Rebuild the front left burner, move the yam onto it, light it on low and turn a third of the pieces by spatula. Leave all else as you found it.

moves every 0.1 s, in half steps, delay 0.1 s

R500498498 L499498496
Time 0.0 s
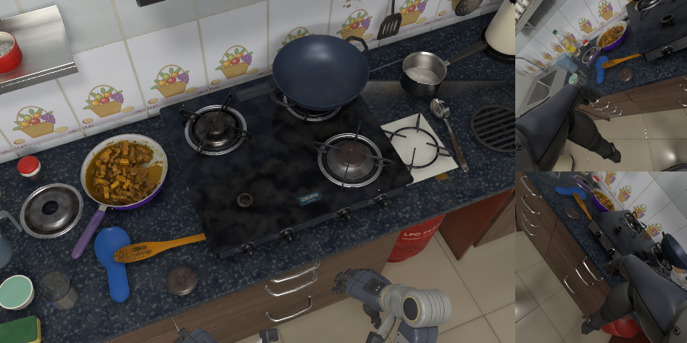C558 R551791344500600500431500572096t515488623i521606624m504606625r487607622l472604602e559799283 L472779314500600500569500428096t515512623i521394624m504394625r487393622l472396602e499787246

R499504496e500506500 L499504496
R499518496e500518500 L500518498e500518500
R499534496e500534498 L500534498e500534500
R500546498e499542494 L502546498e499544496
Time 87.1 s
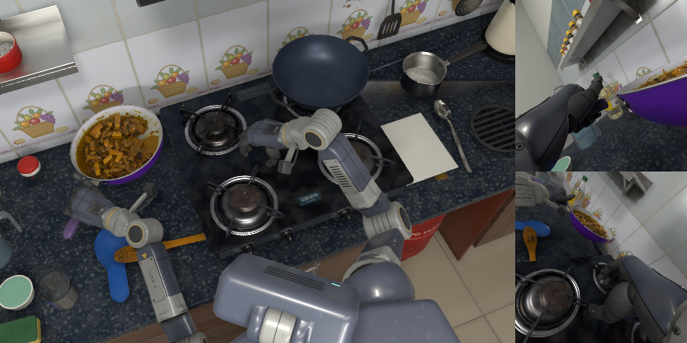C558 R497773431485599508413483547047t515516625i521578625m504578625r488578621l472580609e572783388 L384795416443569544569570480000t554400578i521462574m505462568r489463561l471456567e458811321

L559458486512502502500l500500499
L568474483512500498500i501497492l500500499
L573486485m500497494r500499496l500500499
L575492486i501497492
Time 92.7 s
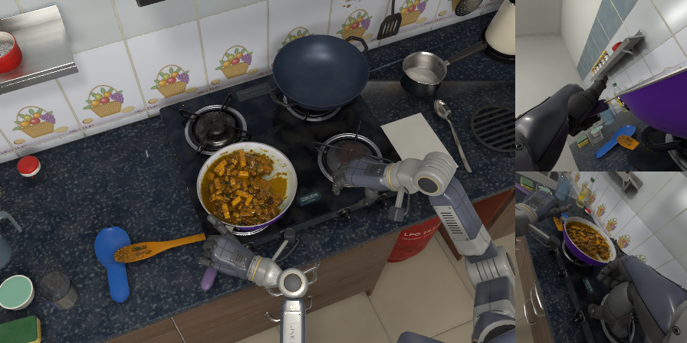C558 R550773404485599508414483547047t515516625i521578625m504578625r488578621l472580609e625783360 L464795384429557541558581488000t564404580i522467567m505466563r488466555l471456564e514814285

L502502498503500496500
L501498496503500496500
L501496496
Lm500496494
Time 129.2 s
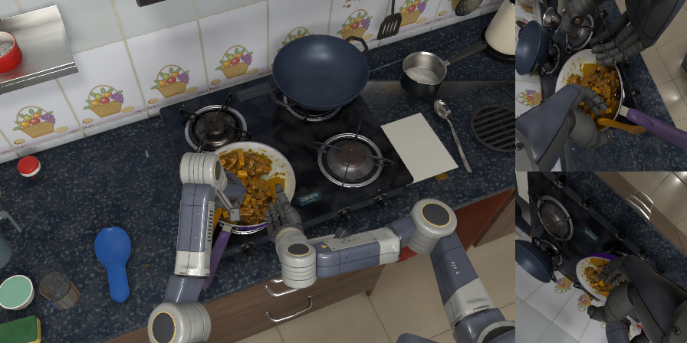C558 R510766400472498596515599506052t515513624i521580625m504580625r488581622l473582609e586753373 L474779398464593490427466441033t515477624i524429625m506429625r490460566l478461559e460752321

Lt500495500i500504500m500504500
Lt500495500i500504500m500504500
Lt500495500i500504500m500504500
Lt500495500i500504500m500504500
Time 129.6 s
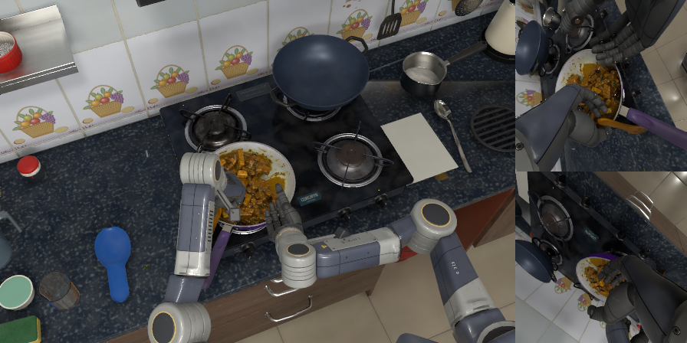C558 R510766400472498596515599506052t515513624i521580625m504580625r488581622l473582609e586753373 L474779398464593490427465441022t515472625i524434625m506434625r490460566l478461559e460752321

Lt500496500i500504500m500504500
Lt500495500i500504500m501504500
Lt500495500i500504500m501504500
Lt500495500i500504500m500504500
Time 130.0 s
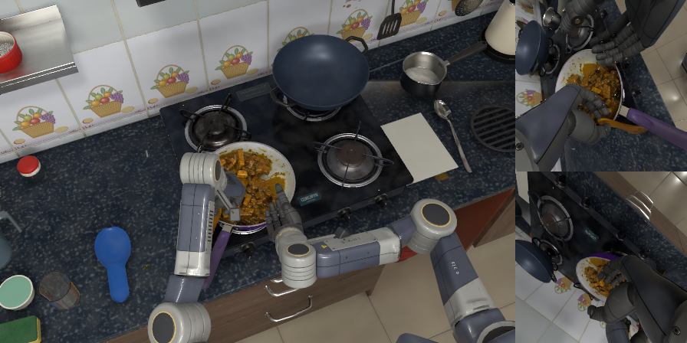C558 R510766400472498596515599506052t515513624i521580625m504580625r488581622l473582609e586753373 L474779398464593490427465441011t515466625i524440625m506440625r490460566l478461559e460752321

Lt500495500i500504500m500505500
Lt500495500i500504500m500505500
Lt500498500i500505500m500505500
Lt500495498i499502499m500501499
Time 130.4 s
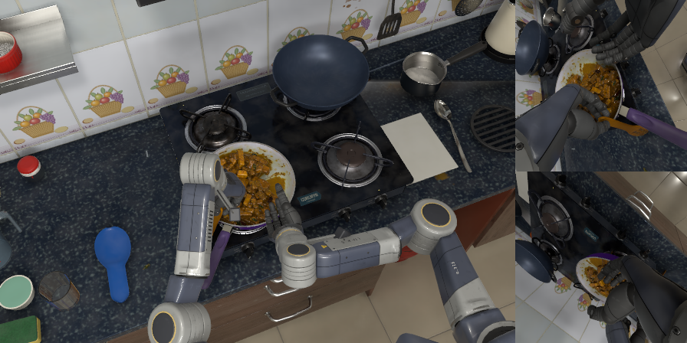C558 R510766400472498596515599506052t515513624i521580625m504580625r488581622l473582609e586753373 L474779398464593490427466441003t515462625i524443625m507444625r490460566l478461559e460752321

Lt501485495i498505498m499504497r500500498l501500498
Lt502477490i498507496m499508495r500500497
Lt503476490i498510496m499510495l501500497
Li498511496r500500497
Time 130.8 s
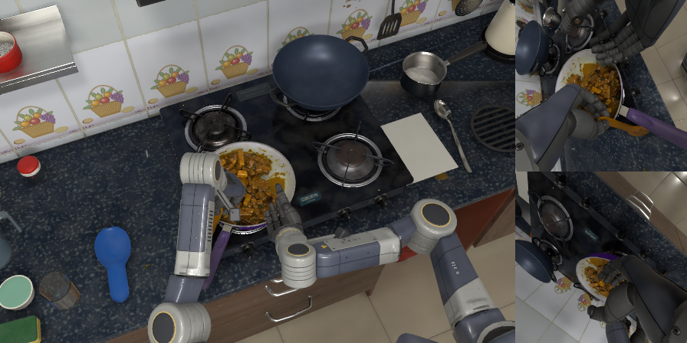C558 R510766400472498596515599506052t515513624i521580625m504580625r488581622l473582609e586753373 L474779398464593490427465441000t515460624i524444625m506445625r490460565l479461558e460752321

Lt502478491m499511495r500500497l501500498
Lr500500497l500500498
Lr500500497l500500498
L500494498
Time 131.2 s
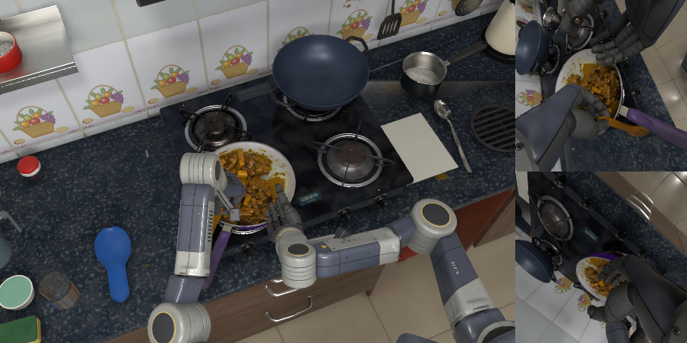C558 R510766400472498596515599506052t515513624i521580625m504580625r488581622l473582609e586753373 L474779398464593490427466441000t515459624i524444625m506445625r490460561l479461555e460752321

L499486496r500499497l500499498
L498476496
L495468495
R494496489 L495460495r500499498l500499498
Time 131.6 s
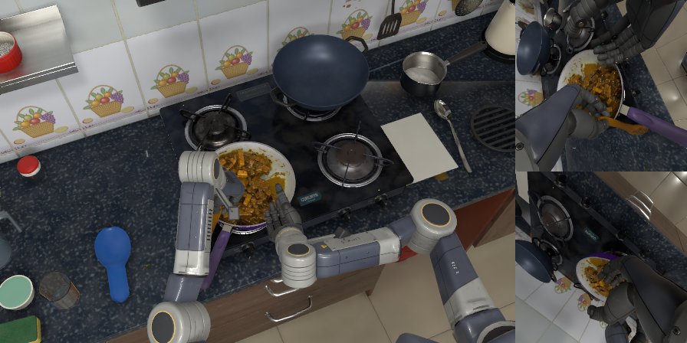C558 R510766400472498596515599506052t515513624i521580625m504580625r488581622l473582609e586753373 L474776398464593490427466441000t515459624i524444625m506445625r490459558l479460553e460751322

R483492474 L493454493498498500500
R468488456 L491450493496496501500
R458486441 L489448491496494501500r499499499l500499500e509454507
R454484437504498498500 L491448489496494501500e509454505
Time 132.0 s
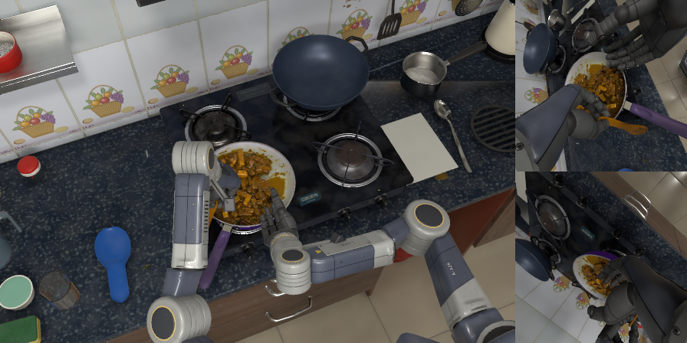C558 R506765395472498596515599506052t515513624i521580625m504580625r488581622l473582609e581752371 L472767397464593488428465441000t515459624i524444625m506445625r490458556l478459551e461745323

R450486442507496491500 L491448489496494501500e513456506
R454492456512494482500 L493454491496496501500e515460506
R462494475515492476500 L495460493496498501500
R472500487517492474500 L498474496498498500500
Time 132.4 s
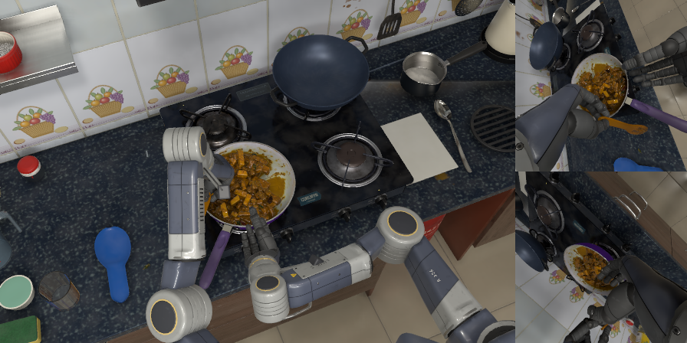C558 R495762383469495595521597512052t515513624i521580625m504580625r488581622l473582609e567748365 L469756395465592484430463439000t515460624i524444625m506445625r490458556l478458551e463735323

R477502495519492473500 L502488498
R480502499519490473500
R480502501516490472500
R480502501516490472500
